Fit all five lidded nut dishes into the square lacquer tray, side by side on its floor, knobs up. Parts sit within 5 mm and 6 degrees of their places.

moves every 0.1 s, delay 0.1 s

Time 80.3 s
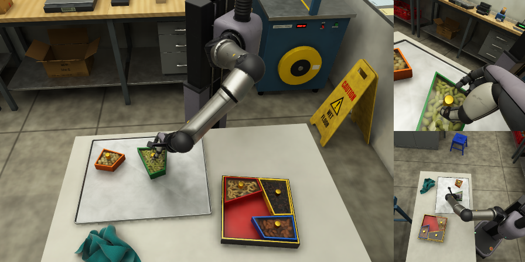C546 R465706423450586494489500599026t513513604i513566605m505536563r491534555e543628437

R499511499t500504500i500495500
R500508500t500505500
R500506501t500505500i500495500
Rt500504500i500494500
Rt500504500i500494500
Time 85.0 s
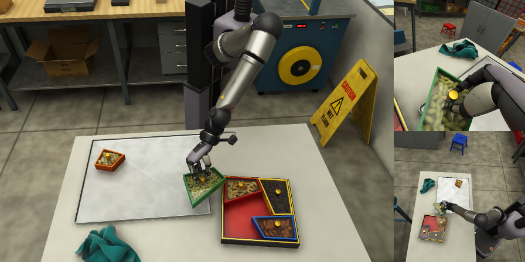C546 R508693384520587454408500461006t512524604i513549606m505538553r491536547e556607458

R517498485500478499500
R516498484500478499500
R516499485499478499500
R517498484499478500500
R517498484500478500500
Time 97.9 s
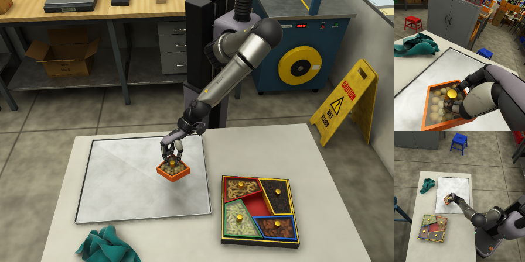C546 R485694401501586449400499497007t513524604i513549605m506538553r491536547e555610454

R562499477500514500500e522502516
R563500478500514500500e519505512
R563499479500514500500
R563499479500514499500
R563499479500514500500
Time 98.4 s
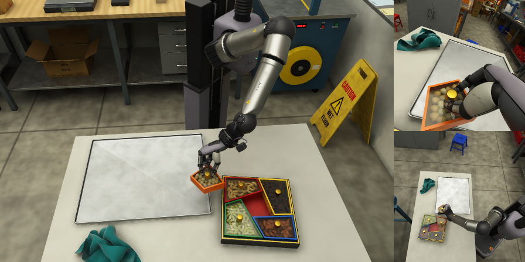C546 R514694390489586450402500520006t513524604i513549605m506538553r491536547e566612462

R562499480500514500500
R560500481500513500500
R555501482500512499500e505525485
R549503483500511499500e501527482
R540505486500509499500
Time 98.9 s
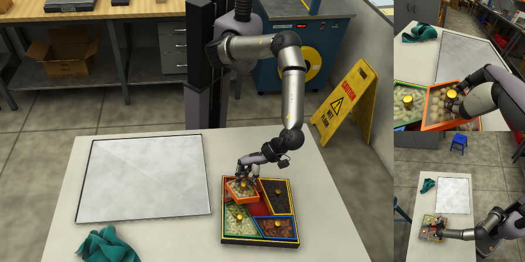C546 R541694380479586453408500540006t513524604i513549605m506538553r491536547e572622459

R531507489500507500500
R519508494500504500500
R510508498
R503505500
hold
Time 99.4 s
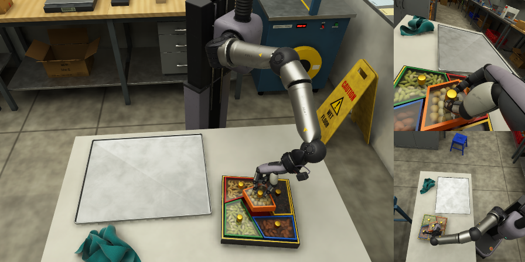C546 R552699376475586456412500548006t513524604i513549605m506538553r491536547e572633452

Rt503513497i502488496
hold
hold
hold
hold
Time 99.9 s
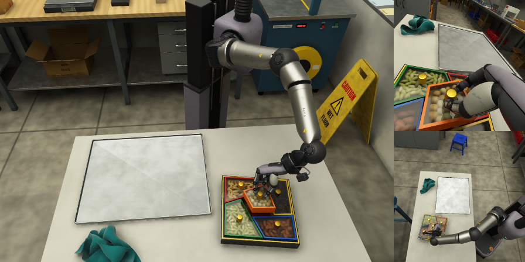C546 R552699376476586456412500548006t514525605i514549606m506538553r491536547e572633452

R499498502
hold
R499498502
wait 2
R500498502500500501500
R500499501500499503500t501512496
R500500500500497504500
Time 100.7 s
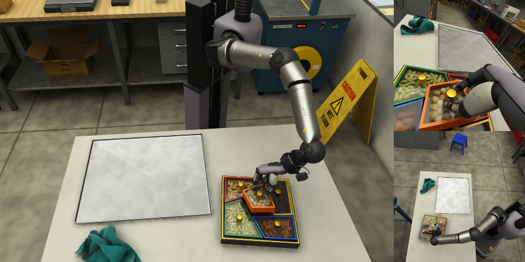C546 R551699376475586456412500548006t514525605i514549606m506538553r491536547e572633453

R501500500499496504500
R501501500499497503500
R500502501
R500504501500499501500
R500505502
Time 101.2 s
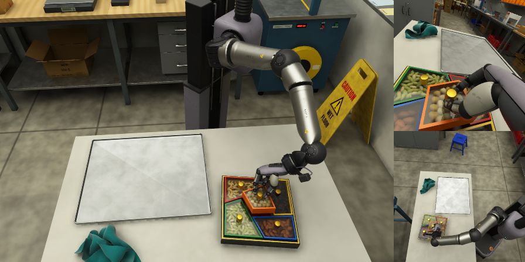C546 R552699375473585454410495544006t514525604i514549606m506538553r491536547e574635453

R500505502
R500505502
R500505501
R500505501
R500505501
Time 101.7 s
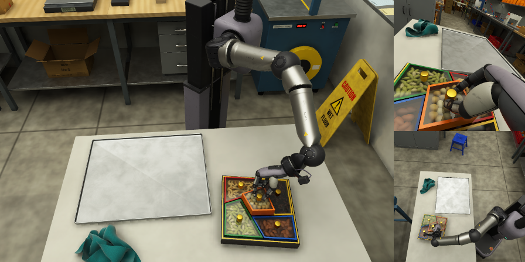C546 R552702375473585454410495544006t514525604i514549606m506538553r491536547e574636453

R500505502
R500505502
R500505502
R500505501
R500505501
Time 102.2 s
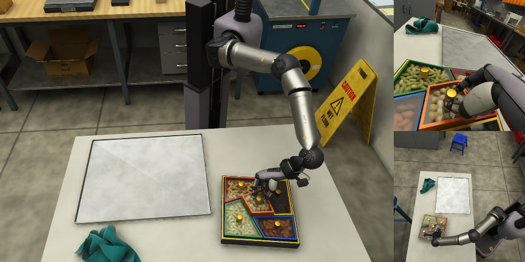C546 R552706375473585454410495544006t514525604i514549606m506538553r491536547e574638452

R500505501
R500505501
R500505501
R500505502
R500504502t500512496i502487495
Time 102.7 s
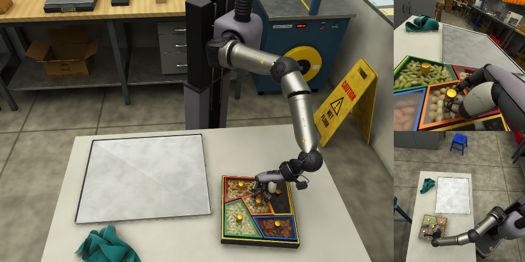C546 R552709375473585454410495544006t514525604i514549606m506538553r491536547e574641452

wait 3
R500499501t500506498i500494498
R500498501t500501500i500501500
Rt500499500i500502500
R500496501t500497500i500502500
R500489501t500496500i500503500
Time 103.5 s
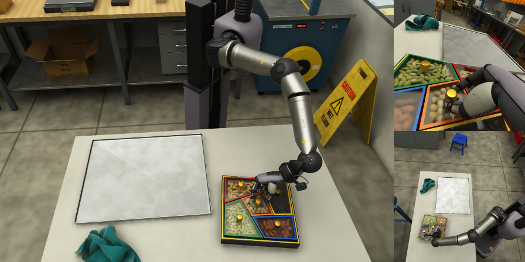C546 R552710375473585454410495544009t513523604i514551606m506538553r491536547e574641451

R500480502t500492500i500510500m500500502r500499502
R499467506t500490500i500514500m500501503r500498505
R498458512t499494500i499511499m500498506r500498505
R495456527m500499507r500499505
R492460540i499502500r500500504
